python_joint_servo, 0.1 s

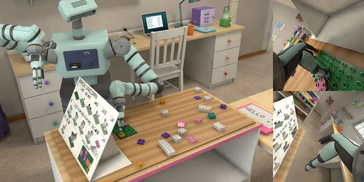R joints 135 74 -96 116 -118 86 -132, 516 -153 332, 3 0 -100, 100 0 3, 81, tips 13 -10 103, 18 89 104, 3 89 105. L joints 37 43 -35 125 49 -109 94, 496 169 30, 9 0 -100, -99 -5 -9, 50, tips 13 3 104, 13 -82 105, 6 -37 62. Torso joints 172. Base. Camera 1622 111 797, -89 12 -45, 15 99 -4
right.servo_j([2.361, 1.289, -1.667, 2.030, -2.065, 1.499, -2.303])
right.gripper.move(0.081)
right.move_thumb(0.013, -0.010, 0.103)
right.move_index(0.018, 0.089, 0.104)
right.move_middle(0.003, 0.089, 0.105)
left.servo_j([0.644, 0.743, -0.612, 2.182, 0.858, -1.898, 1.639])
left.gripper.move(0.050)
left.move_thumb(0.013, 0.003, 0.104)
left.move_index(0.013, -0.082, 0.105)
left.move_middle(0.006, -0.037, 0.062)
torso.move(0.172)
base.move(0.000, 0.000, 0.000)

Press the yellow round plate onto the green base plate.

left.servo_j([0.645, 0.742, -0.613, 2.188, 0.855, -1.907, 1.642])
left.move_thumb(0.014, 0.003, 0.104)
left.move_index(0.013, -0.081, 0.106)
